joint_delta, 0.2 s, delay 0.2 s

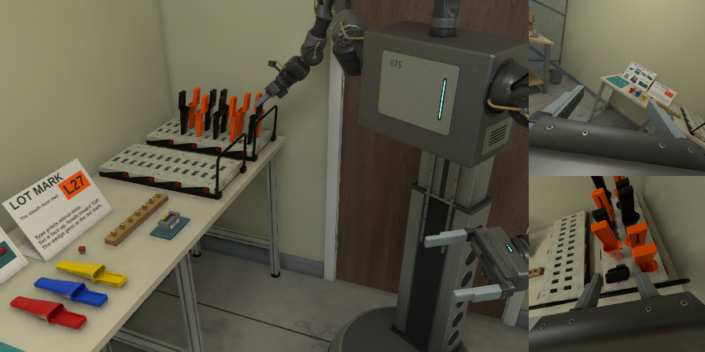R joints 54 132 -135 109 28 -14 -62, 27 -787 225, 43 -60 -68, -86 -51 -9, 53. L joints -13 37 29 133 -45 -4 -111, 468 337 336, 84 -53 -7, -52 -84 16, 110. Torso joints 837. Base. Camera 1074 658 871, -51 -71 -49, -80 60 -4

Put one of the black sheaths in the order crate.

R500500500500500500500471 B500500500
